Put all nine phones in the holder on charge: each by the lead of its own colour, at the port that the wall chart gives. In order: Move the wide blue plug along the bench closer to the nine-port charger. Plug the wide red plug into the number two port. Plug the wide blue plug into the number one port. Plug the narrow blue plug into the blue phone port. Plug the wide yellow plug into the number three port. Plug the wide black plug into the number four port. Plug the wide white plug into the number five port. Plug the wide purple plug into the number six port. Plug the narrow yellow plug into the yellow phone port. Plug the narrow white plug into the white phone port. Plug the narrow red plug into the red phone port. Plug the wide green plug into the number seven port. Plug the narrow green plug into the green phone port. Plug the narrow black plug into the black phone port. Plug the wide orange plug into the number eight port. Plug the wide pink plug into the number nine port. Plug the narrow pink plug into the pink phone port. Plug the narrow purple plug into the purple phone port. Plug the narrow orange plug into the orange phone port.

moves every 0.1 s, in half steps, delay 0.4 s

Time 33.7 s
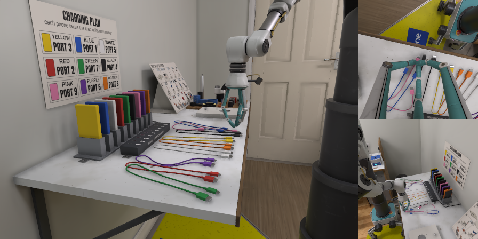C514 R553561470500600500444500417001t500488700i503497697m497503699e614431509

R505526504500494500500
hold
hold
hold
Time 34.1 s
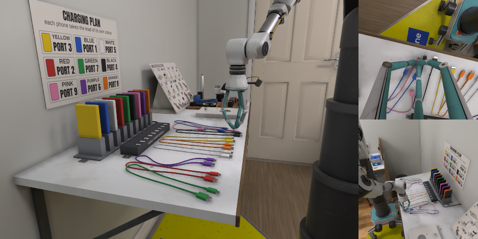C514 R553564471500600500446500416001t500487700i504497697m497504699e614433508

Rt500490499i506510502m491505502
Rt500488499m484509503
Rt500486500i506510503m483510504
Ri510513504m479511505
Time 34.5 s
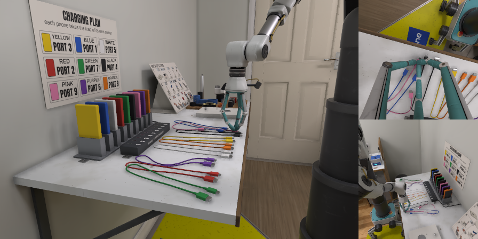C514 R553564471500600500447500415001t500487700i505497698m499503698e613433508

R501510498i515515505m479511506
Ri518517505m483508505
Ri517515505m505497500
Ri515512505m514492497
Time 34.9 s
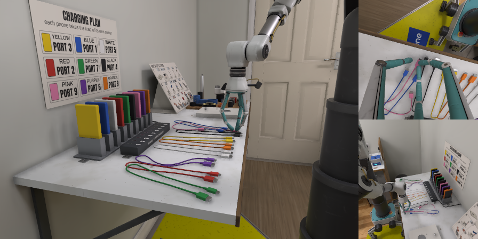C514 R554564471500600500447500415020t500472700i507504698m490508698e614433508

Ri510508505m514493497
Ri494492500m509495498
Ri486485498m504498499
Rm501499500
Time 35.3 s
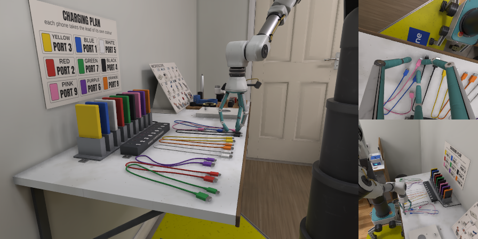C514 R554565471500600500447500415039t500471700i522518702m482512702e613434508

hold
Ri495495499
hold
Rm499500499
